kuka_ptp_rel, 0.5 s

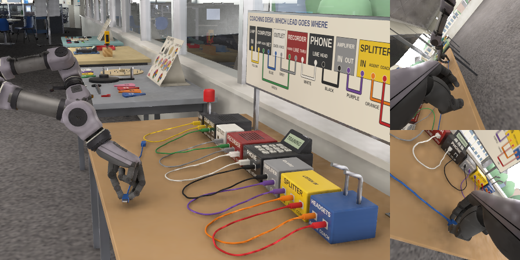R joints 23 2 52 -8 -38 0, 597 -326 828, 0 -17 -98, 100 2 0, 10, tips 15 35 124, 22 60 125, 5 59 125, -12 42 56, -28 39 52. L joints -2 -4 102 44 -80 -83, 423 106 895, 23 -18 -96, -18 96 -23, 29, tips 15 -25 125, 22 -69 125, 5 -69 125, -11 -40 66, -27 -38 60. Torso joints 603. Base. Camera 689 -1460 1291, 7 96 -26, 100 -7 0

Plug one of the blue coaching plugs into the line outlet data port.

R: PTP_REL {A1 1.17, A2 1.07, A3 -1.84, A4 1.60, A5 0.77, A6 -1.04}
R: GRIP(0.0)
R: SET_thumb({thumb_x -0.6, thumb_y -5.4, thumb_z 3.0})
R: SET_index({index_x 0.0, index_y 4.3, index_z 1.7})
R: SET_middle({middle_x 0.0, middle_y 2.0, middle_z 1.1})
R: SET_ring({ring_x -0.1, ring_y 1.8, ring_z -0.6})
L: PTP_REL {A1 0.05, A2 -0.07, A3 -0.06, A4 -0.05, A5 0.01, A6 -0.02}
L: GRIP(29.1)
